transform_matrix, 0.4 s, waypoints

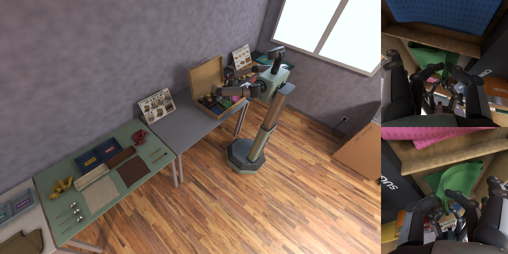R 531 -37 59, -22 45 -86, -97 0 25, 0, tips 0 -11 143, 23 86 141, 0 7 145, -23 87 141. L 529 66 58, -23 -45 -86, 97 -1 -25, 0, tips 0 12 143, 23 -91 139, 0 -7 144, -23 -86 141. Base. Camera -493 1530 1618, 48 -43 -76, -67 -74 -1
right matrix: -0.115 -0.968 -0.223 0.531 -0.892 0.002 0.452 -0.037 -0.437 0.251 -0.864 0.059; gripper: 0.000; thumb: 0.000 -0.011 0.143; index: 0.023 0.086 0.141; middle: 0.000 0.007 0.145; ring: -0.023 0.087 0.141
left matrix: -0.108 0.968 -0.226 0.529 0.891 -0.006 -0.455 0.066 -0.442 -0.250 -0.861 0.058; gripper: 0.000; thumb: 0.000 0.012 0.143; index: 0.023 -0.091 0.139; middle: 0.000 -0.007 0.144; ring: -0.023 -0.086 0.141
base: 0.000 0.000 0.000

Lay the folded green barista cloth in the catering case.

right matrix: -0.087 -0.982 -0.167 0.535 -0.893 0.002 0.450 -0.038 -0.441 0.188 -0.877 0.068; gripper: 0.017; thumb: 0.000 -0.019 0.145; index: 0.023 0.103 0.130; middle: 0.000 0.017 0.147; ring: -0.023 0.103 0.129
left matrix: -0.081 0.982 -0.169 0.533 0.892 -0.004 -0.453 0.066 -0.445 -0.188 -0.875 0.068; gripper: 0.020; thumb: 0.000 0.020 0.145; index: 0.023 -0.103 0.128; middle: 0.000 -0.018 0.147; ring: -0.023 -0.102 0.130
